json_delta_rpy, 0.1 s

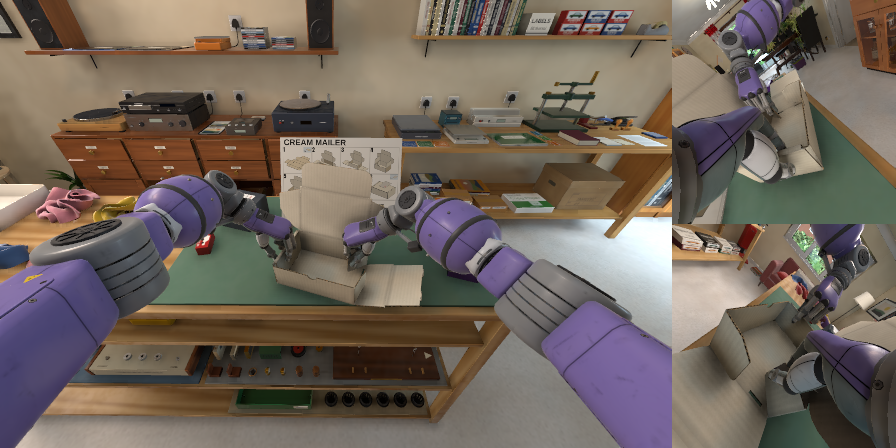R 626 -48 888, 18 9 -98, 5 99 10, 0, tips 33 50 120, 17 50 124, 6 45 62, -10 44 56. L 611 137 907, 0 -11 -99, 2 99 -11, 4, tips 15 -32 124, 16 -58 126, 6 -43 74, -10 -40 66. Base. Head 0 38. Camera 153 0 1372, 79 0 -62, 0 -100 0

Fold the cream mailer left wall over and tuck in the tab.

{"right": {"thumb": {"thumb_x": -0.2, "thumb_y": -1.2, "thumb_z": 0.1}, "index": {"index_x": 0.0, "index_y": 1.1, "index_z": 0.3}}, "left": {"grip": 0.01, "thumb": {"thumb_x": 0.0, "thumb_y": -1.2, "thumb_z": 0.0}}}
